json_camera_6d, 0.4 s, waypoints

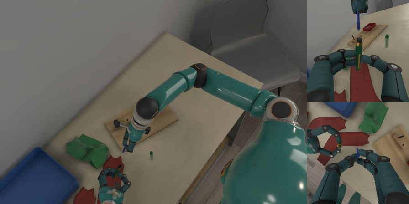R -96 162 1140, -33 61 72, 1 -76 65, 0, tips 0 -7 145, 12 8 147, -12 3 145. L -142 266 1166, 6 -61 79, 91 36 20, 7, tips 0 13 129, 12 -11 130, -12 -11 130. Base. Camera 2010, -4 -54 -84
{"right": {"position": [-0.096, 0.162, 1.140], "rotation": [-0.945, -0.217, -0.243, 0.010, -0.764, 0.645], "gripper": 0.000, "thumb": [0.000, -0.007, 0.145], "index": [0.012, 0.008, 0.147], "middle": [-0.012, 0.003, 0.145]}, "left": {"position": [-0.142, 0.266, 1.166], "rotation": [0.406, -0.706, -0.580, 0.912, 0.356, 0.205], "gripper": 0.007, "thumb": [0.000, 0.013, 0.129], "index": [0.012, -0.011, 0.130], "middle": [-0.012, -0.011, 0.130]}, "base": [0.000, 0.000, 0.000]}

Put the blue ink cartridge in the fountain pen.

{"right": {"position": [-0.089, 0.194, 1.100], "rotation": [-0.891, -0.239, -0.386, -0.092, -0.737, 0.669], "gripper": 0.000, "thumb": [0.000, 0.000, 0.141], "index": [0.012, 0.000, 0.143], "middle": [-0.012, 0.001, 0.144]}, "left": {"position": [-0.142, 0.266, 1.166], "rotation": [0.406, -0.706, -0.580, 0.912, 0.356, 0.205], "gripper": 0.000, "thumb": [0.000, 0.001, 0.121], "index": [0.012, -0.001, 0.124], "middle": [-0.012, 0.000, 0.123]}, "base": [0.000, 0.000, 0.000]}
